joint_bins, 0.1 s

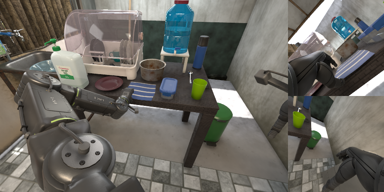R joints 123 9 -99 94 -95 81 -94, 499 70 254, 0 0 -100, 100 0 0, 81, tips 13 -10 103, 18 89 104, 3 90 105, -11 90 102, -24 88 86. L joints 72 104 -111 110 -26 -57 129, 393 637 35, 47 49 -73, -51 -52 -68, 25, tips 13 -13 104, 13 -65 105, 5 -37 62, -8 -34 56, -18 -33 50. Torso joints 539. Camera 101 75 504, 45 67 -60, 83 -56 0

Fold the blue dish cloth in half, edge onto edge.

128 128 128 128 128 128 128 255 128 128 128 128 128 128 128 128 128 128 128 128 128 128 128 126 120 124 117 126 125 137 80 128 128 128 128 128 128 128 128 128 128 128 128 128 128 128 128
